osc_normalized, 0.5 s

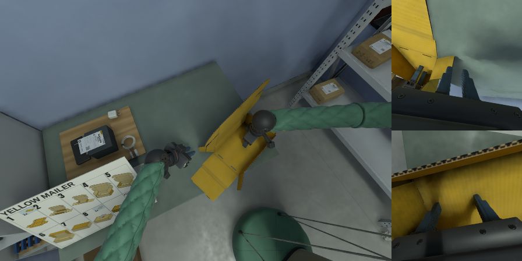R 596 -186 815, 0 0 -100, -7 100 0, 70. L 736 79 870, -4 -65 -76, 99 7 -11, 20. Base. Camera 528 198 1655, 31 -24 -92, -66 -75 -3

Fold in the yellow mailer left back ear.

[0.001, -0.003, -0.001, 0.000, 0.000, 0.000, -0.27, 0.130, -0.069, -0.054, 0.000, 0.000, 0.000, 0.63, 0.000, 0.000, 0.000]
